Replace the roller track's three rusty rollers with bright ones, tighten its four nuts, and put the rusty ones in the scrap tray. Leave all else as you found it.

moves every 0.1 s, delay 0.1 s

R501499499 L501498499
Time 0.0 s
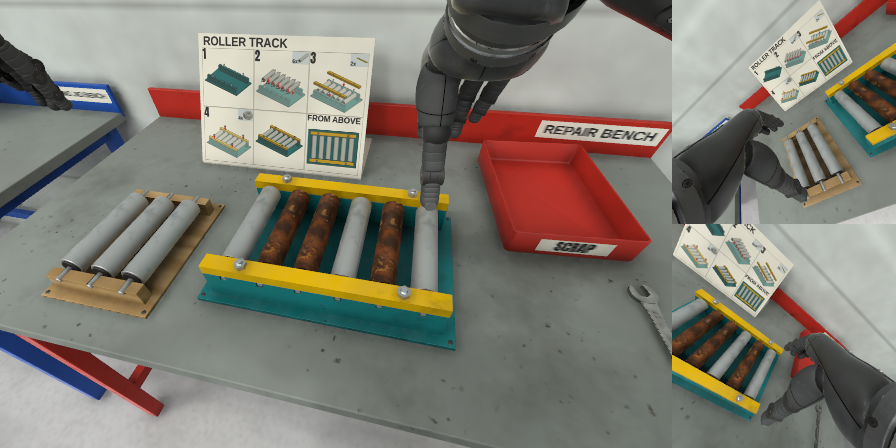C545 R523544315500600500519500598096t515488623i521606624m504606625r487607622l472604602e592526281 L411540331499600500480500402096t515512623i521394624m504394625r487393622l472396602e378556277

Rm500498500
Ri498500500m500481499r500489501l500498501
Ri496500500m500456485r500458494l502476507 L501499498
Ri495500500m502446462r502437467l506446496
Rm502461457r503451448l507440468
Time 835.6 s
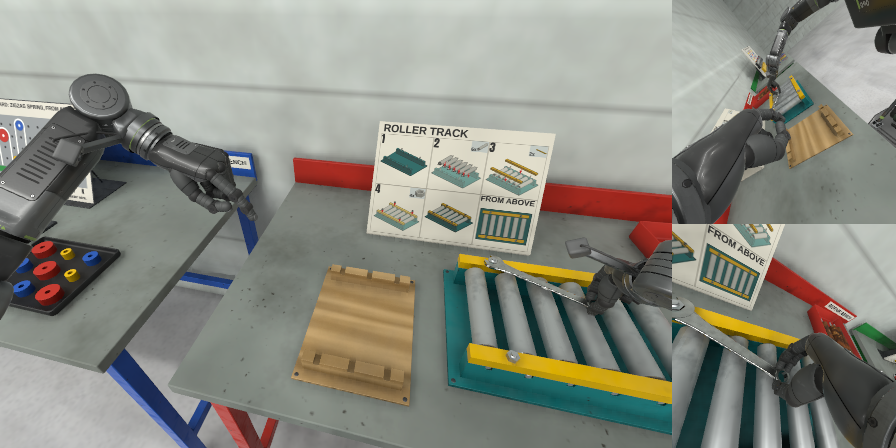C539 R619620338503600506562494578017t516532624i523563625m507565625r490543556l478542551e634550247 L454578354525597495405526519000t532422595i528391621m505460564r490462559l478463555e393570299

R493499491500508500500
R492499491500508500500
R491500491499507500500
R491500491499507500500t502522492i499492498
R492499491500507500500
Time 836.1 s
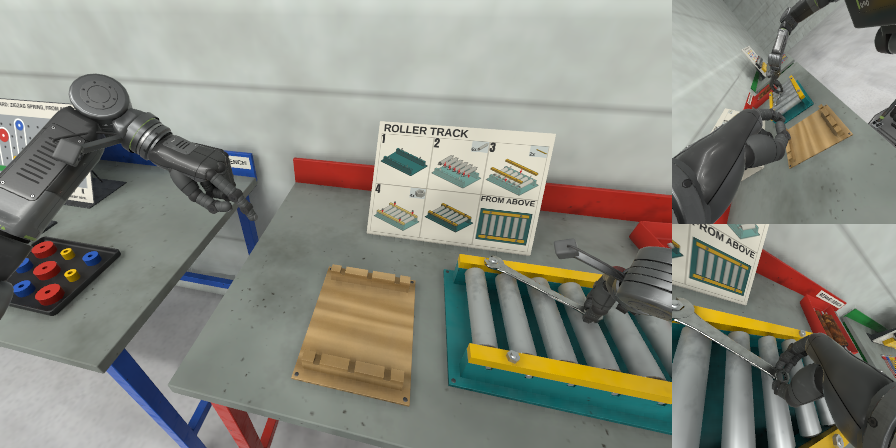C539 R615620334503600506571494570017t516532624i523563625m507565625r490543556l478542551e634550248 L454578354525597495405526519000t532422595i528391621m505460564r490462559l478463555e394570299

R492499492500507500500
R492500493499507500500
R491500493499507500500
R491499493500508500500
R491498493500508500500
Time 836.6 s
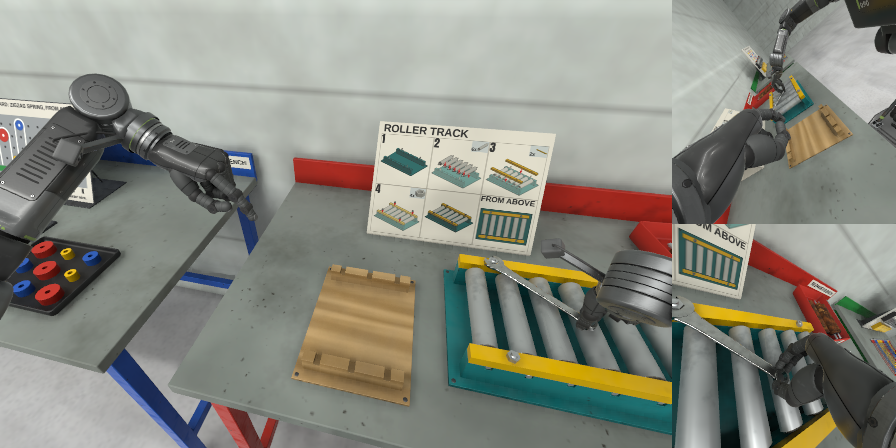C539 R610620331504600505579494561018t516532624i524563625m507565625r490543556l478542551e633550251 L454578354525597495405526519000t532422595i528391621m505460564r490462559l478463555e394570299

R491498494500507500500
R490499494500507500500e495496510
R490499493500507500500
R490499494499507500500
R490499494499507500500
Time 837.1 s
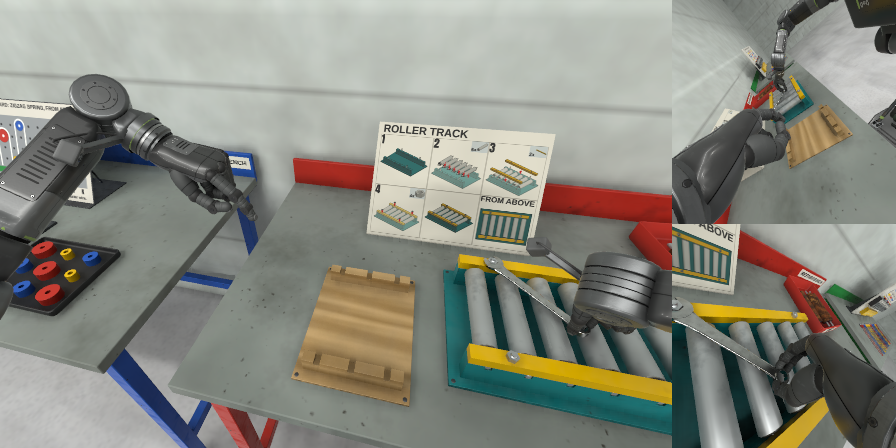C539 R605620328505600505587493550018t516532624i524563625m507565625r490543556l478542551e631550255 L454578354525597495405526519000t532422595i528391621m505460564r490462559l478463555e393570299

R490499495500507500500
R489499495500507500500
R488500494499507500500
R489500495499507500500
R493499496
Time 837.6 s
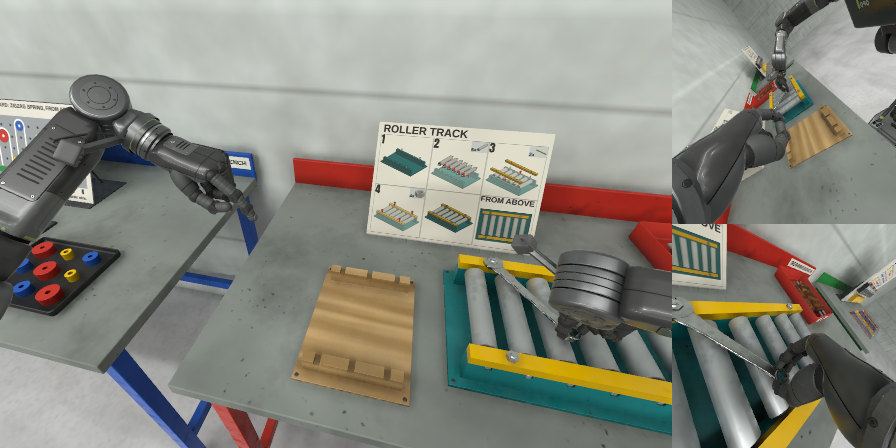C539 R601620326505600504592493539018t516532624i524563625m507565625r490543556l478542551e628550261 L454578354525597495405526519000t532422595i528391621m505460564r490462559l478463555e393570299

hold
hold
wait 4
R500500498
R500501498m498485493
R500501498
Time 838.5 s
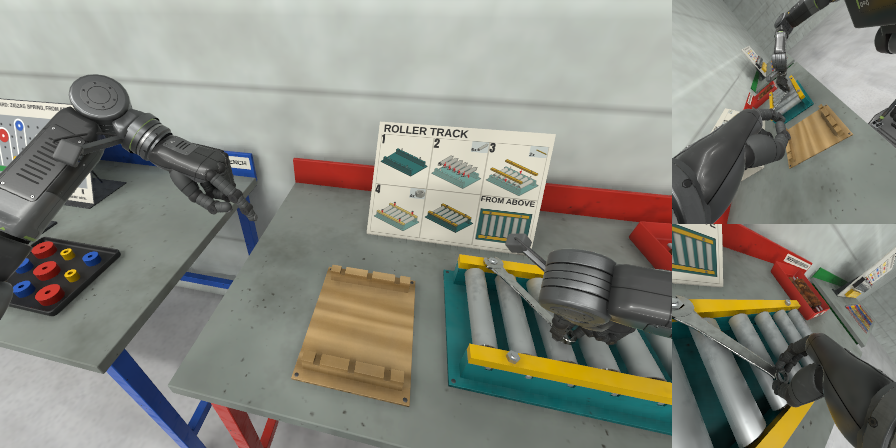C539 R598621325506600503593494535018t516532624i524563625m507565625r490543556l478542551e627551262 L454578354525597495405526519000t532422595i528391621m505460564r490462559l478463555e393570299

R501501498501500500500t502517494i499494498m499489495
Rt501506498i500498499m501496498
R501500498500500500500t500499500i500501500m501500500
Rt500499500i500501500m501501500
Rt500498500i500501500m500501500
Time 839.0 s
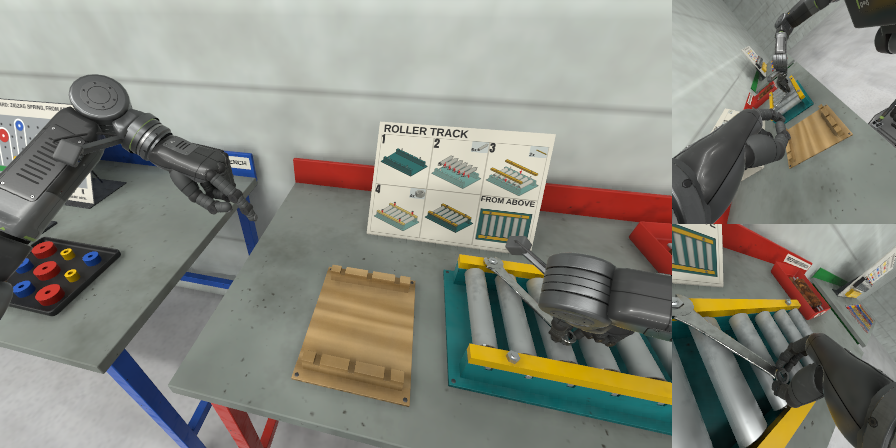C539 R598621325506600504593493535021t516530624i524565625m507567626r490543556l478542551e627551262 L454578354525597495405526519000t532422595i528391621m505460564r490462559l478463555e393570299

R500499498t500498500i500502500m500502500
hold
hold
Rm500500499
Ri499500500m500499499
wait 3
R500500499499500502500i500499500
hold
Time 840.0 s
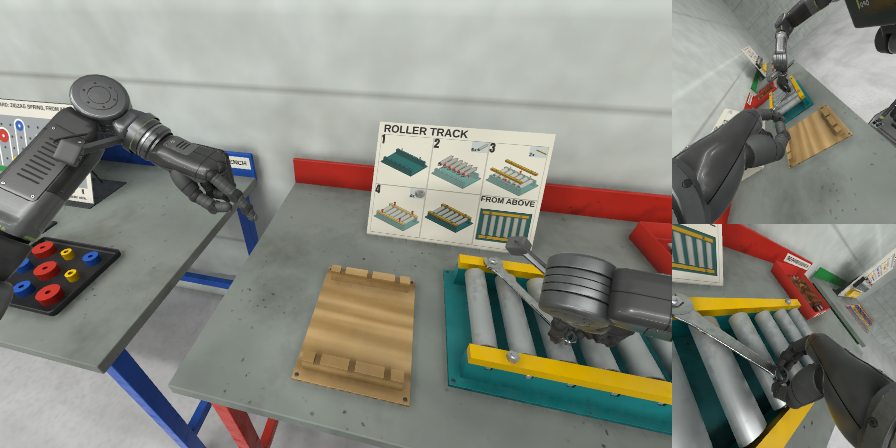C539 R598621325506600504593493535026t516528624i523568625m507570625r490543556l478542551e627551262 L454578354525597495405526519000t532422595i528391621m505460564r490462559l478463555e394570299

R501501499499499503500i500498499m500498500
R501501499499499503500
R501501499498500503500
hold
Ri500499500
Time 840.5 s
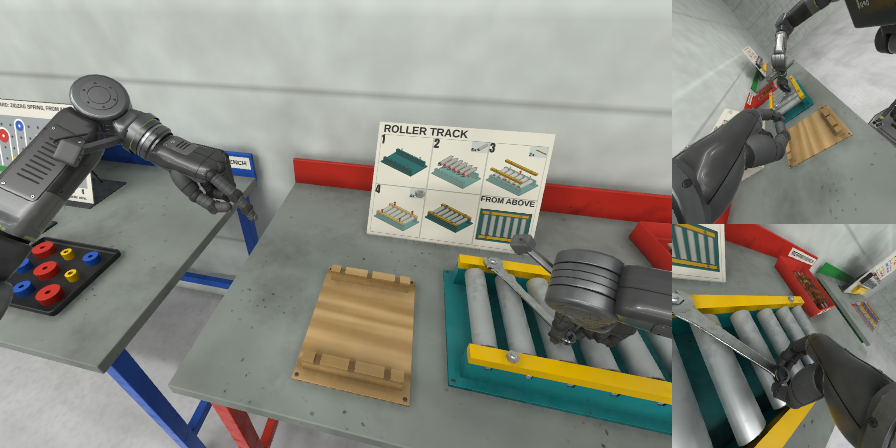C539 R599622325501600501593499536025t516528624i524567625m507569625r490543556l478542551e628551261 L454578354525597495405526519000t532422595i528391621m505460564r490462559l478463555e394570299

hold
hold
Rt499503501i500502501r500498510l501497509
hold
Rt499504500i500501500
Rt500505500
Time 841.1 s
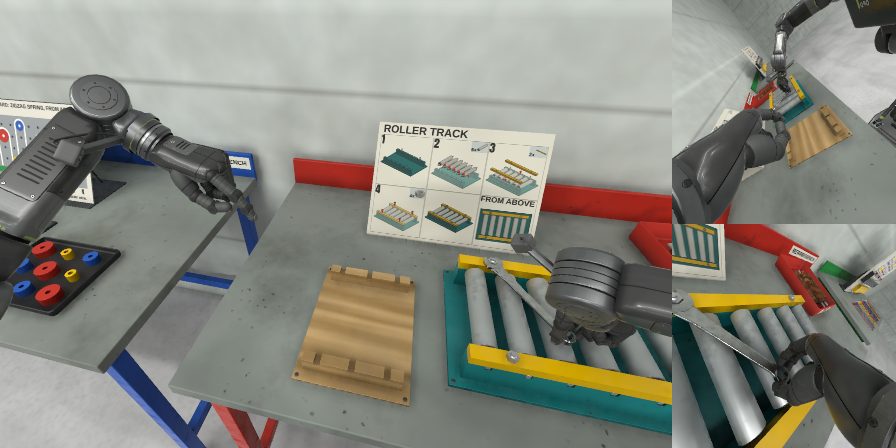C539 R599622325500600500593499536024t515530625i524569626m507569625r490540564l479539558e628551261 L454578354525597495405526519000t532422595i528391621m505460564r490462559l478463555e394570299

Rt500505500
Rt500505498i499496499m499497499l500500499
Rt501515494i499491498m499491497r500500498l500500498
Rt502523491i498487497m499487495r500500497l500500497
Rt502518494i499491498m500489497r500500497l501500497
Rr500500497
Rt503520492i499491497m500489496r500500497l501501498
Rt502517494i499492498m499490496r500500497l500500498
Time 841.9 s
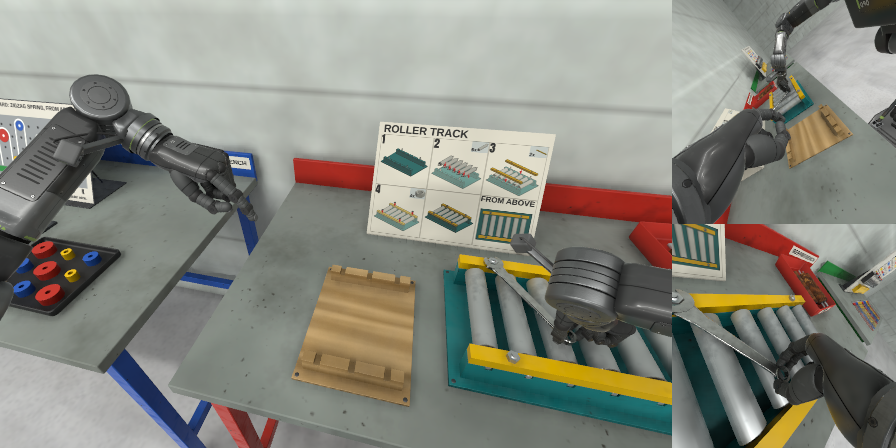C539 R599622325501600501593499536019t515534624i524566625m507568625r490541562l479539556e628551261 L454578354525597495405526519000t532422595i528391621m505460564r490462559l478463555e394570299

Rr500500497l500500498
Rt502519493m499489496l500500498
Rt503521491i498490497m500488495r500501497l500501498
Rt503524490i498489497m500487495l500501498
Rt503525489i498488496m500486494
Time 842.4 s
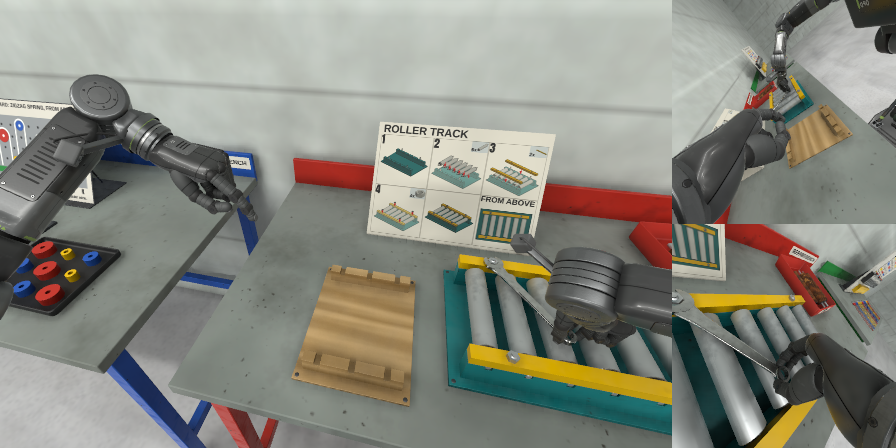C539 R599622325501600501593499536018t515534624i524566625m506568625r490541558l479540553e628551261 L454578354525597495405526519000t532422595i528391621m505460564r490462559l478463555e394570299

Rt503525490r499501499l500501499
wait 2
R500498499t502517494i499493498m499490497r500501499l500501499
R500497498499500500500
R501495498498500499500t502519493i498492498m499490496
R500495497t502521491i498490497m499488495
R496497496499503499500t503524491i498489497m499487495
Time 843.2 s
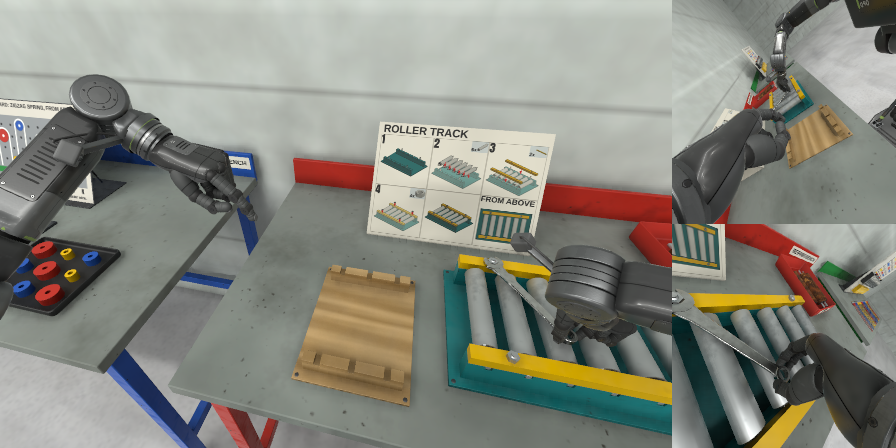C539 R599621325501600499593499536018t515534624i524566625m506568625r490543556l478542550e628551261 L454578354525597495405526519000t532422595i528391621m505460564r490462559l478463555e394570299

R492498495500506500500t503525490i498488497m499486495
R490499495500507500500
R489499495500507500500i498487496m500485494
R489499495499507500500e492498512
R489499495499508501500
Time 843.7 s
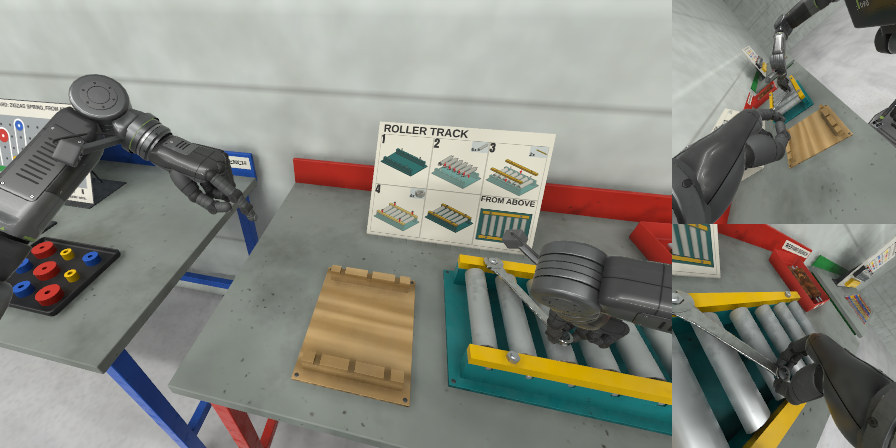C539 R595621324502600499596499529018t515535624i524566625m506568625r490543556l478542550e625551264 L454578353525597495405526519000t532422595i528391621m505460564r490462559l478463555e393570299

R488498495500508500500
R488498496500508500500
R488499496500507500500
R488499496500507501500
R487499497500507501500
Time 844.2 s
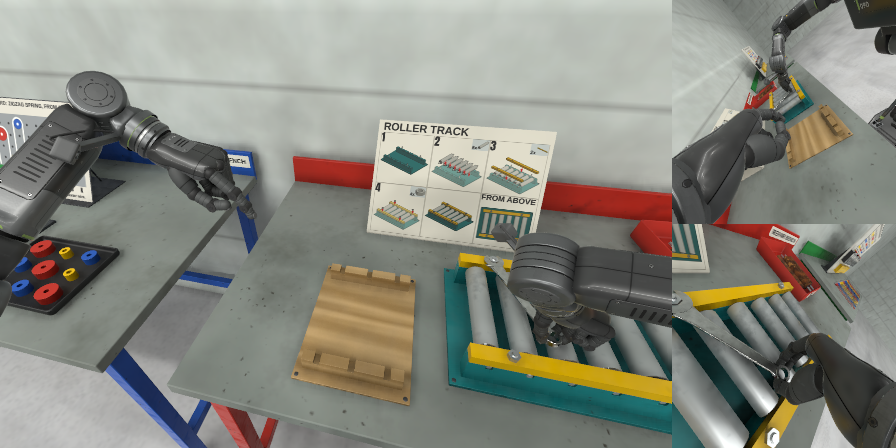C539 R589620322502600498599499515018t515535624i524566625m507568625r490543556l478542550e621550269 L454577353525597495405526519000t532422595i528391621m505460564r490462559l478463555e393569299

R487499497499508500500
R487499497499508500500e489498512
R487499498500508501500
R487498498500507501500e488494511
R486498499500507500500
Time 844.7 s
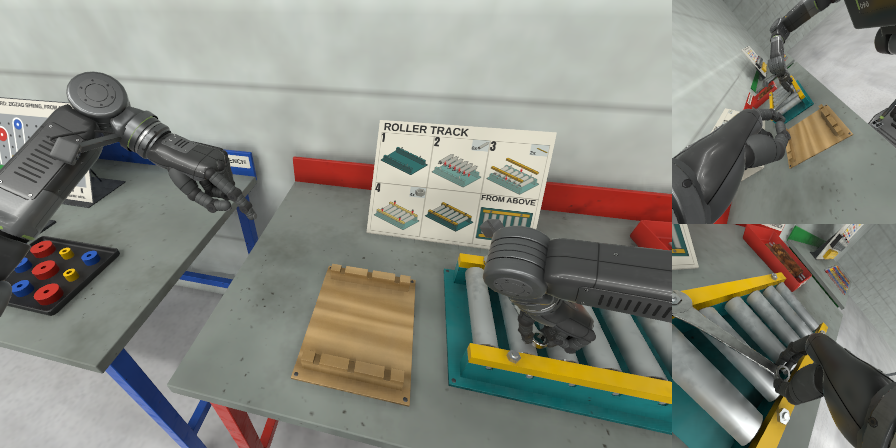C539 R584620322501600498600499502018t515535624i524566625m507569625r490543556l478542550e616551275 L454578353525597495405526519000t532422595i528391621m505460564r490462559l478463555e393569299

R487498499500507500500t502523491e486493512
R486499499500508501500
R486498500500508501500e487494511
R486499500500507501500
R486499500500507501500e487494510
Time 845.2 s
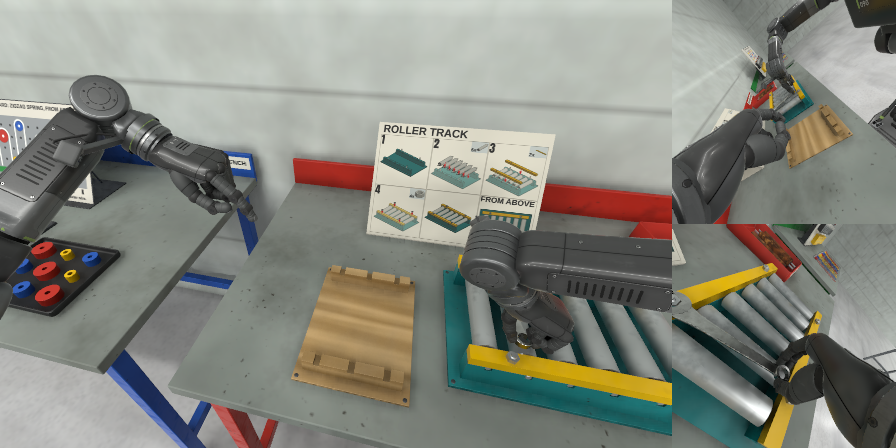C539 R578621323501600498600499491018t515535624i524567625m507569625r490543556l478542550e610549280 L454579353525597495405526519000t532422595i528391621m505460564r490462559l478463555e393570299

R486499501500507501500
R486499502500507500500e484494511
R486499502500507500500
R486498503500508501500e485494509
R486498503500508501500e485495509
